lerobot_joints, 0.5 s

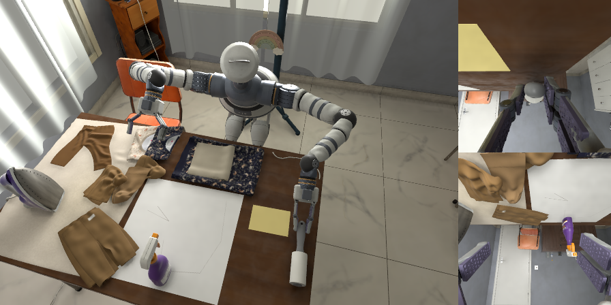R joints 169 60 83 111 -100 -77 52, 538 -270 222, 82 0 -58, 0 100 0, 120. L joints 147 62 67 95 -125 -44 56, 663 367 45, 84 7 -53, -8 100 1, 29. Torso joints 242. Camera 1167 271 1064, -59 -19 -78, -27 96 -3
{"right_j1.pos": 169.3, "right_j2.pos": 60.3, "right_j3.pos": 83.1, "right_j4.pos": 111.0, "right_j5.pos": -100.4, "right_j6.pos": -77.3, "right_j7.pos": 52.1, "right_grip.pos": 100, "left_j1.pos": 147.4, "left_j2.pos": 61.6, "left_j3.pos": 67.0, "left_j4.pos": 94.8, "left_j5.pos": -124.8, "left_j6.pos": -43.8, "left_j7.pos": 56.2, "left_grip.pos": 24, "t1.pos": 242.2}

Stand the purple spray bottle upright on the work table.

{"right_j1.pos": 169.4, "right_j2.pos": 60.3, "right_j3.pos": 83.1, "right_j4.pos": 111.0, "right_j5.pos": -100.4, "right_j6.pos": -77.3, "right_j7.pos": 52.1, "right_grip.pos": 100, "left_j1.pos": 148.6, "left_j2.pos": 50.4, "left_j3.pos": 68.1, "left_j4.pos": 89.1, "left_j5.pos": -119.7, "left_j6.pos": -44.5, "left_j7.pos": 55.4, "left_grip.pos": 0, "t1.pos": 242.2}
